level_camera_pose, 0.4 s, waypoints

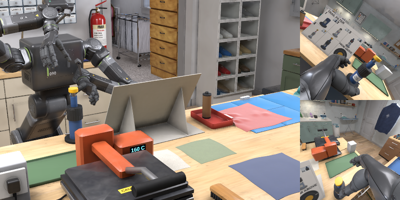R -363 358 1630, 47 87 -17, -34 0 -94, 94, tips 15 -8 124, 21 101 126, 4 102 126, -12 102 122, -28 101 104. L -315 554 1768, -32 29 -90, -94 1 34, 81, tips 15 1 124, 21 -95 125, 4 -95 125, -12 -96 122, -28 -96 107. Base. Camera 1539, 0 31 95, 100 0 0
R409589657547587483466500406094t500500500i500500500m500500500r500500500l500500500 L421638692468529410406501534081t500500500i500500500m500500500r500500500l500500500 B500500500

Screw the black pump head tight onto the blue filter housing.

done
